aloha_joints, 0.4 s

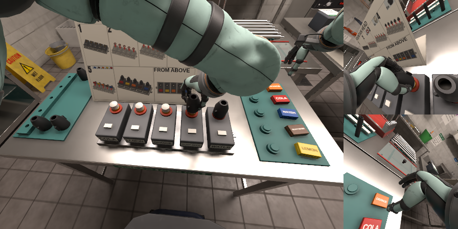R joints 100 78 -75 83 95 -77 70, 678 -371 116, 0 0 -100, 96 -26 0, 59, tips 13 3 105, 18 75 105, 4 75 105. L joints 145 25 -107 97 133 -103 168, 492 -29 111, 1 0 -100, -73 -69 -1, 31, tips 13 -15 104, 18 -58 105, 3 -59 105. Torso joints 130. Base. Head 5 37. Camera 227 6 404, 59 7 -81, 9 -100 -3
[2.528, 0.434, -1.866, 1.702, 2.314, -1.798, 2.935, 0.38, 0.013, -0.015, 0.104, 0.018, -0.058, 0.105, 0.003, -0.059, 0.105, 1.741, 1.364, -1.310, 1.443, 1.666, -1.343, 1.219, 0.73, 0.013, 0.003, 0.105, 0.018, 0.075, 0.105, 0.004, 0.075, 0.105, 0.130, 0.000, 0.000, 0.000, 0.090, 0.648]

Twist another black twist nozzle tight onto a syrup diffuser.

[2.497, 0.424, -1.863, 1.707, 2.283, -1.796, 2.959, 0.20, 0.014, -0.034, 0.100, 0.017, -0.049, 0.103, 0.004, -0.050, 0.103, 1.741, 1.364, -1.310, 1.443, 1.666, -1.343, 1.219, 0.74, 0.013, 0.003, 0.105, 0.018, 0.075, 0.105, 0.004, 0.075, 0.105, 0.130, 0.000, 0.000, 0.000, 0.089, 0.648]
